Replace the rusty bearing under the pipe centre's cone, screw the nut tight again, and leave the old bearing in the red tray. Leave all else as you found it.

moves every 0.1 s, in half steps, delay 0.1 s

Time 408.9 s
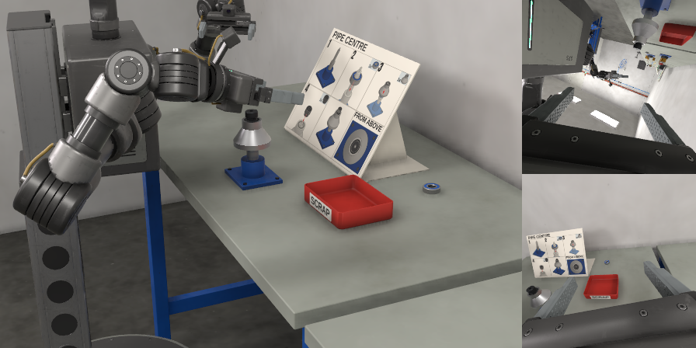C522 R508601613580529552555496417110e413629563 L476609763496507400600505496110e447657854

hold
B498500494
B492500479
R496500498 B484501461
L494498495 B480501449
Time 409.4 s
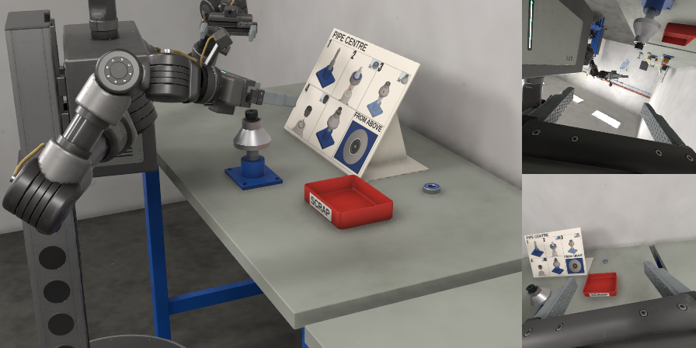C522 R500602607583529547551496414110e401629562 L476609759490507401599506490110e452657850

R491498493 B480501450
B483501460
B490500477
R507500507
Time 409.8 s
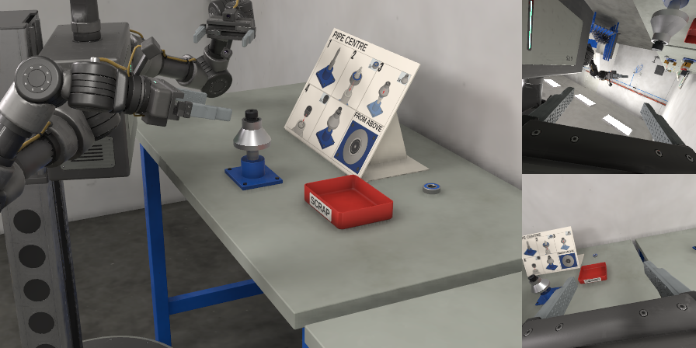C522 R478601593588529537540496409110e379629561 L473609747479507403598505479110e460657842

hold
hold
hold
L496498500
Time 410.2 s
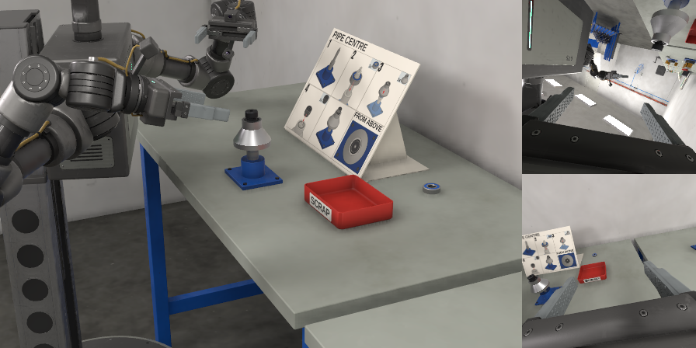C522 R479601594588529537540496408110e376629561 L473609747478507403598505479110e461657841

hold
hold
L503504494504500496460
L503508488509500489460
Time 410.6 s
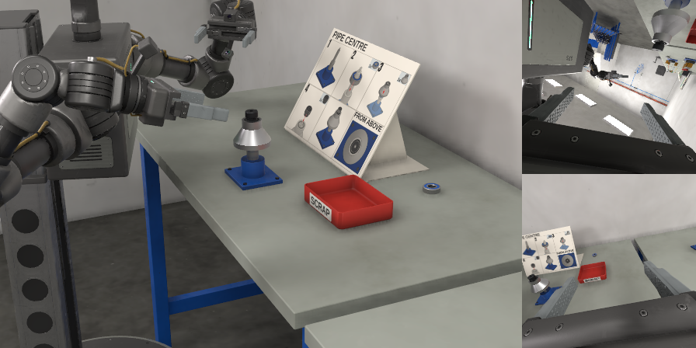C522 R479601594588529537540496408110e376629561 L473609747478507403598505479110e461657841

L508514475518502478460
L513520465525504470460
L518524456534508463461
L519528452538510457500e552386481
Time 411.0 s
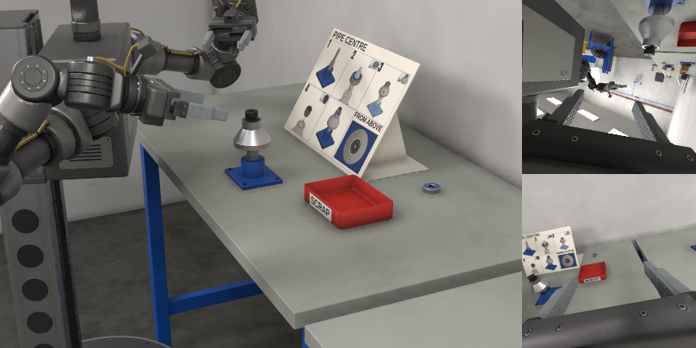C522 R479601594588529537540496408110e376629561 L476613740479527406596490475066e470644838

L519528452538514457500e542370486
L518530454538516457500e536366479
L520530456540518460500e534364463
L522528454540520460500e531366451
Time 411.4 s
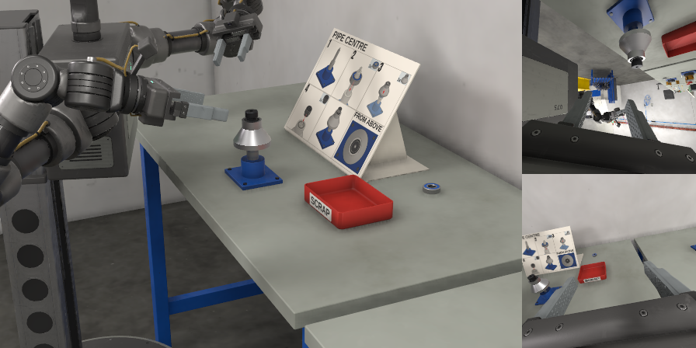C522 R479601594588529537540496408110e376629561 L479618732481553418588473462055e476625835

L520528454540522464500e524368438
L520526454542524464500e517364423
L520524456541526466500e508364412
L520524458541528470500e497368401
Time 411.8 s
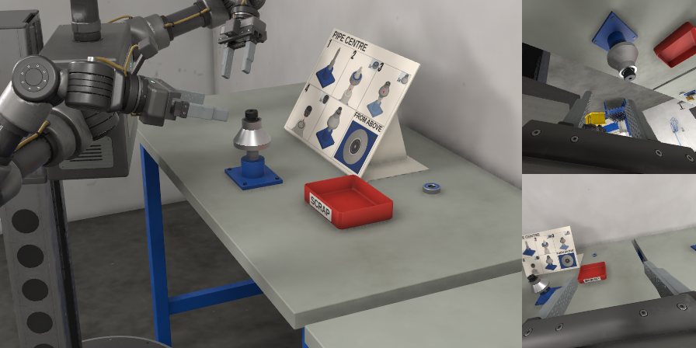C522 R479601594588529537540496408110e376629561 L483624723486578439572466440055e481598823

L520524458541530472500e488374390
L522524458543530474500e478380377
L522522458542532476500e467386364
L520520460542532480500e456400355
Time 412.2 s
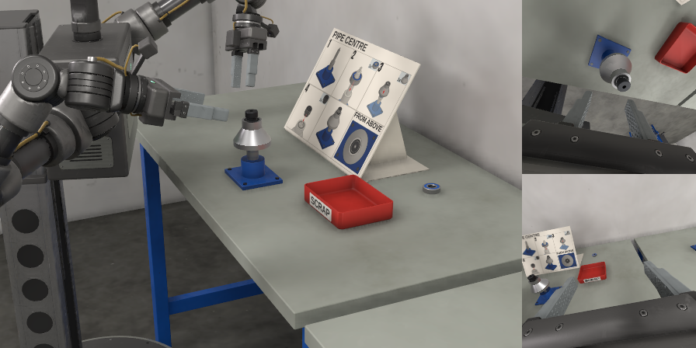C522 R479601594588529537540496408110e376629561 L488629714492594467551476418055e480573801

L518518462540532482500e452420355
L517516467536528485500e449440363
L512510475527520491500e460464398
L509506487516514496500e472482431
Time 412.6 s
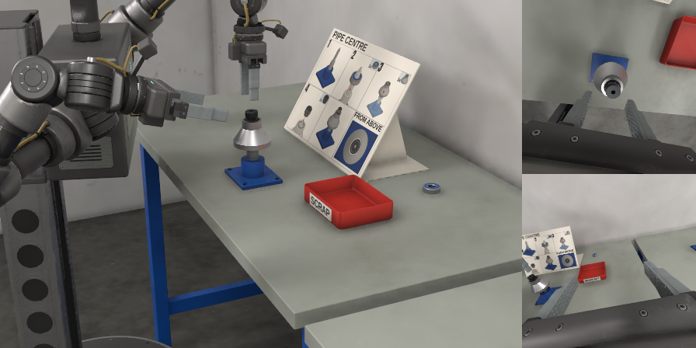C522 R479601593588529537540496408110e376629561 L492633706499600497529497404055e468555768

L505504494508506497500e489494469
L502502500502502498500
hold
hold
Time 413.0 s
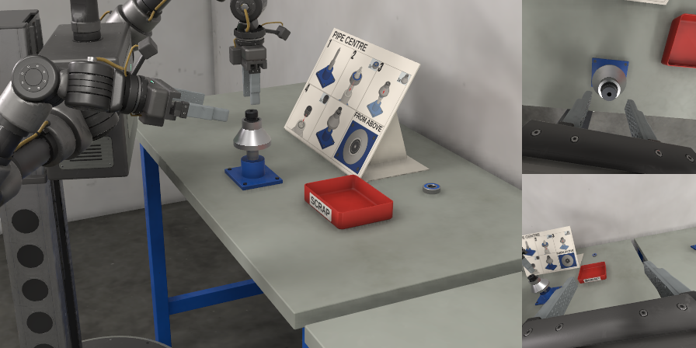C522 R479601594588529537540496408110e376629561 L492633705500600500526500404055e467554764

hold
L500510500500500500489
L500520500
L500534500
L500542500
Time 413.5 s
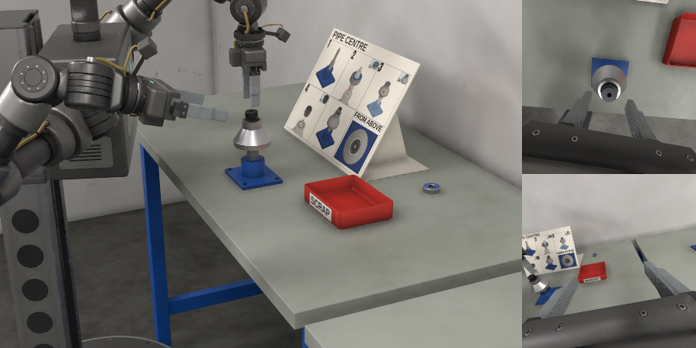C522 R479601594588529537540496408110e376629561 L492635705500600500526500404055e468555764

L500540500
L500530500
L500516500
hold
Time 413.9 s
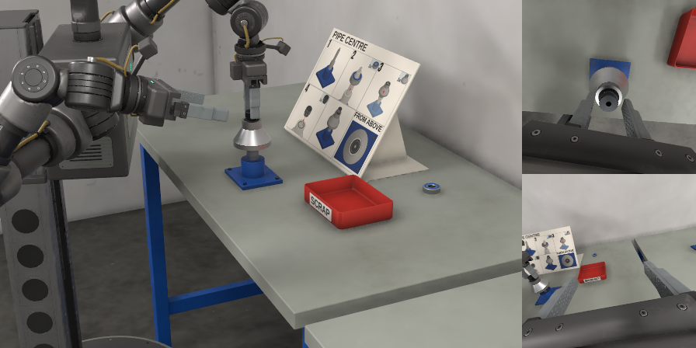C522 R479601594588529537540496408110e376629561 L492643705500600500526500403044e472559764

hold
L500498500500500500475
hold
hold
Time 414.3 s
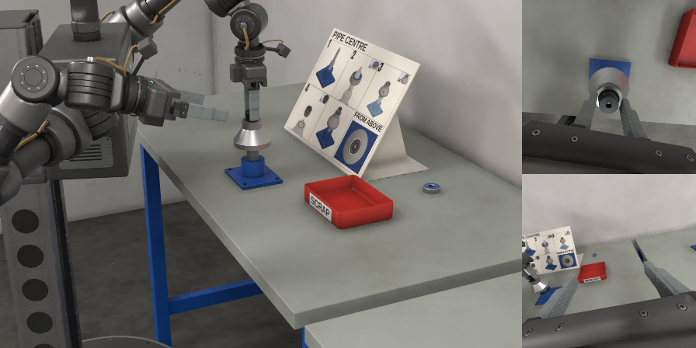C522 R479601594588529537540496408110e376629561 L492643705500600500526500404030e472559764

L500500500
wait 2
L500500500500454500500
L500500500500408500500
L500500500500382500500e506508503
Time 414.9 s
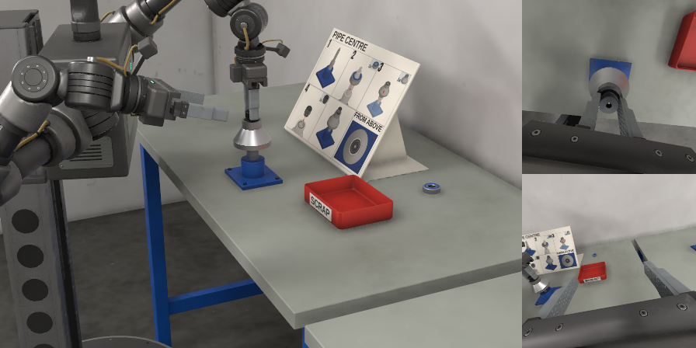C522 R479601594588529537540496408110e376629561 L492643705500600500535500406029e472560764

L500500500500380500500
L500500500500380500500e498496500
L500500500500380500500
L500500500500380500500e498498500
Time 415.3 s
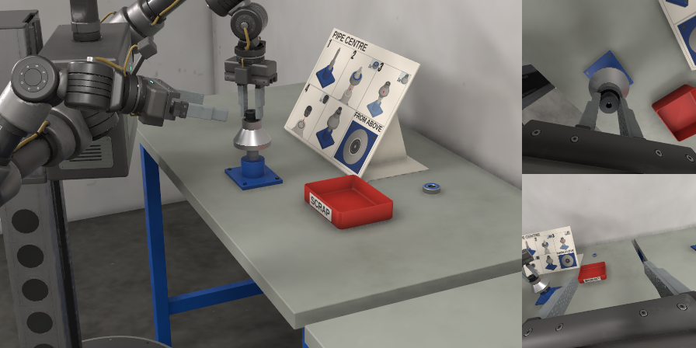C522 R479601594588529537540496408110e376629561 L492643705500600500593500462029e474561764

L500500500500382500500e500502500
L500500500500382500500e496496500
L502500500500382500500
L502500500500380500500e498498498
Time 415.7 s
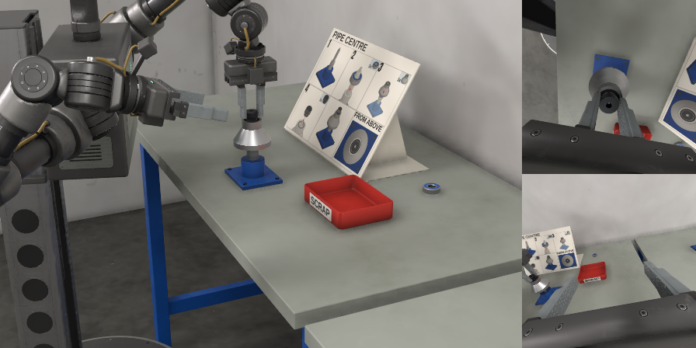C522 R479601594588529537540496408110e376629561 L492643705500600500591500543029e474561765

L502500500500380500500e498498500
L502500500500380500500e494494497
L502500500500382500500
L502500500500380500500e498498498
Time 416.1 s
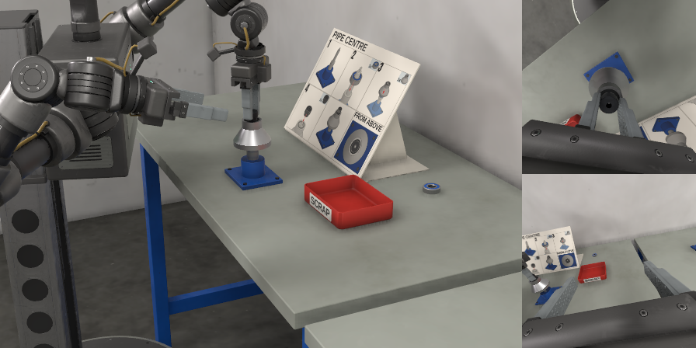C522 R479601594588529537540496408110e376629561 L492643705500600500529500596029e473561765

L502498500500382500500e498496498
L502500500502380500500e496494498
L502498500502380500500e500500498
L502498502502382500500e496498498
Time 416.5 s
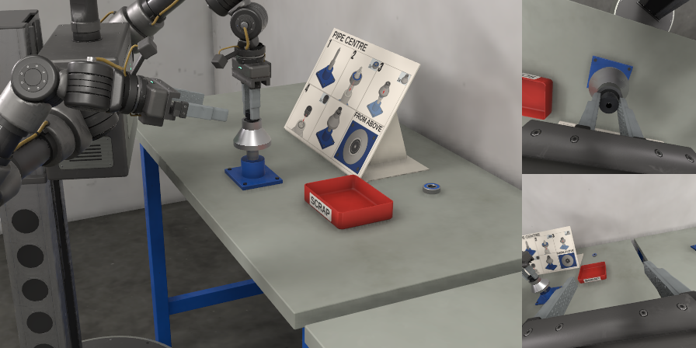C522 R479601594588529537540496408110e376629561 L492643705500600500449500586029e474561765

L502498502500382500500e498500498
L502498502502382500500e496496498
L502498502502380500500e498498498
L502498502500380500500e498496498
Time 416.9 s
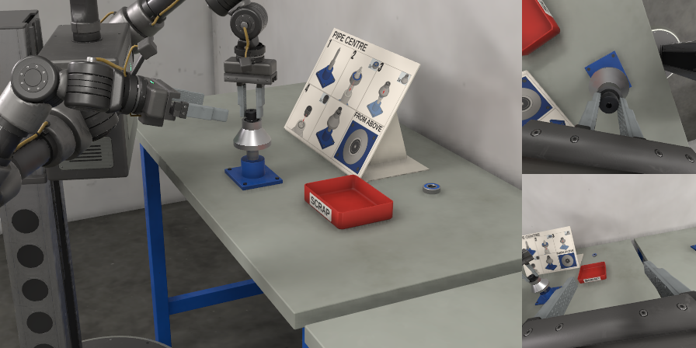C522 R479601593588529537540496408110e376629561 L492643705500600500402500521029e473561765

L500498502500378500500e500500500
L500498502500380500500
L500498502500390500500e500500500
L500498502500428500500
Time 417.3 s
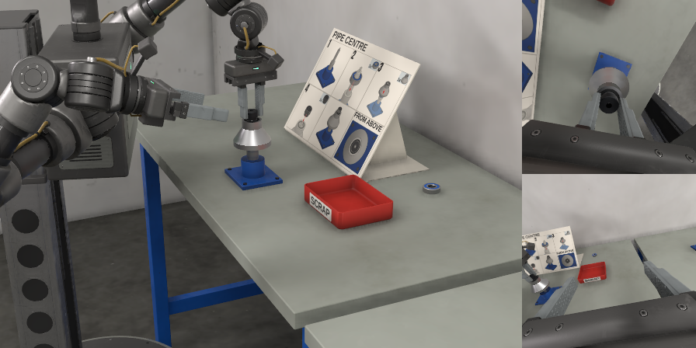C522 R479601593588529537540496408110e376629561 L492643705500600500419500442029e474562765

L500500502500470500500
hold
hold
L500500502500500500515
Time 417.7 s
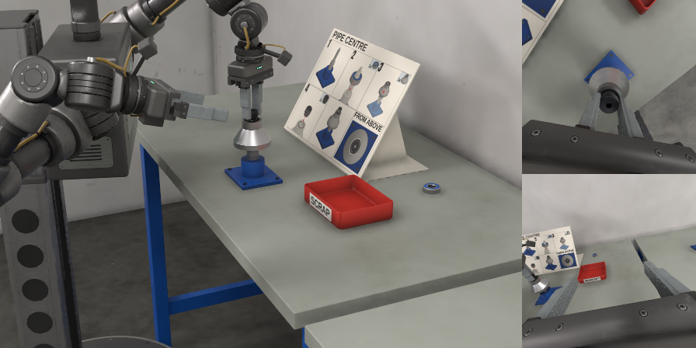C522 R479601594588529537540496408110e376629561 L492643705500600500442500419029e474561765

L500500502500500500508
hold
hold
L500498500500508500500
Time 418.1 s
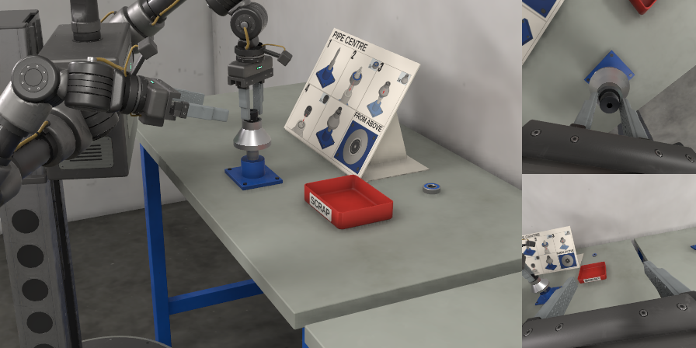C522 R479601594588529537540496408110e376629561 L492643705500600500442500419037e474561765

L500498498500548500500e486486495
L500500500500590500500
L498500500500614500500
L500500500500618500500e478476494
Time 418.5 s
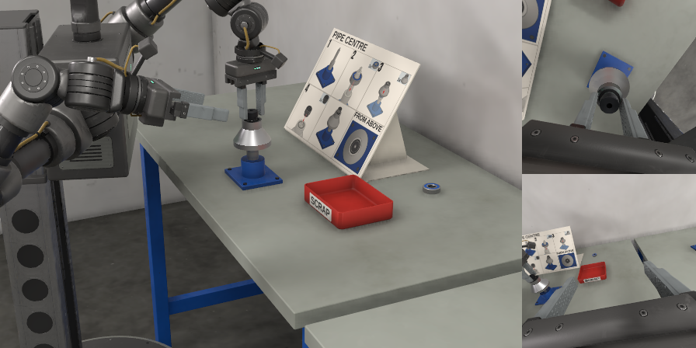C522 R479601594588529537540496408110e376629561 L492643705500600500409500458037e471559764

L500500500500620500500
L500500502500620500500
L500498502500620500500
L500498500500620500500e475478490
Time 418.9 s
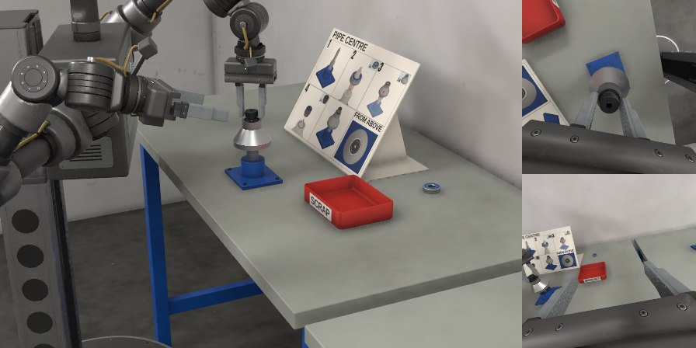C522 R479601594588529537540496408110e376629561 L492643705500600500404500529037e468555763

L500500500500620500500
L498500500500620500500
L500500500500620500500e475480490
L502498500500620500500
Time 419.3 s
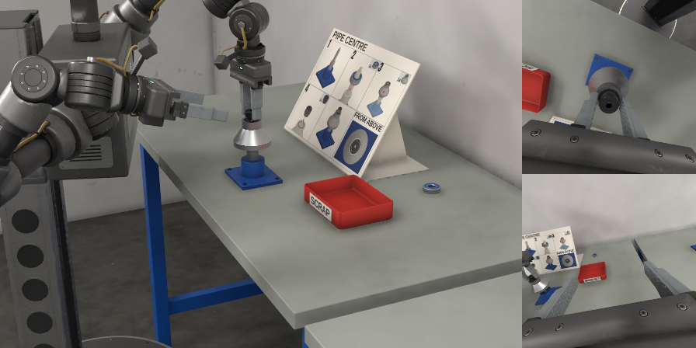C522 R479601594588529537540496408110e376629561 L492643705500600500468500595037e462550760

L500500502500620500500
L500500502498618500500e473482487
L500500502498618500500e481488490
L500498500500620500500
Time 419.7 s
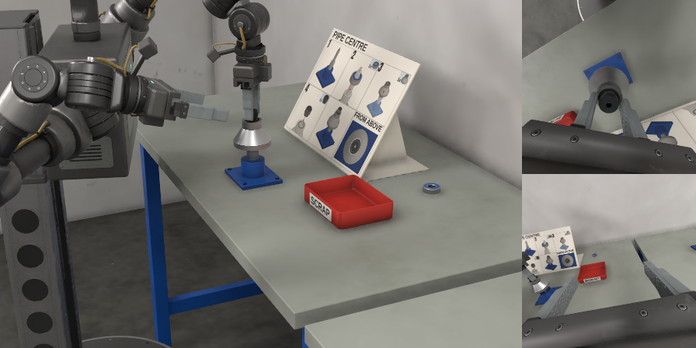C522 R479601594588529537540496408110e376629561 L492643705500600500548500588037e457547757

L500500500500620500500e500500498
L500500500500622500500
L500500500500620502500e504502502
L500500502500620500500e506504505
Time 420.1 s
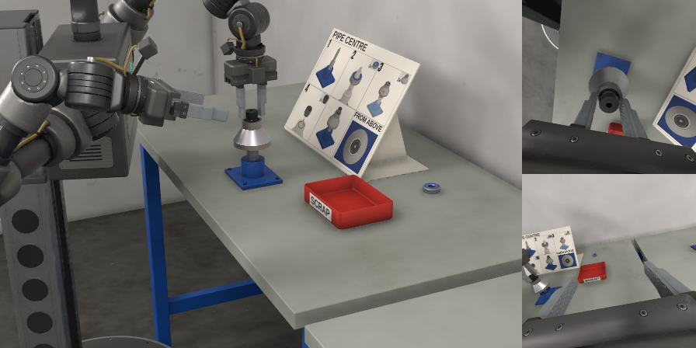C522 R479601594588529537540496408110e376629561 L492643705500600500594500533037e456546757

L500500500500620500500e506504505
L500500502500620500500e500500500
L500498500500620500500e500500500
L500500500500612500500
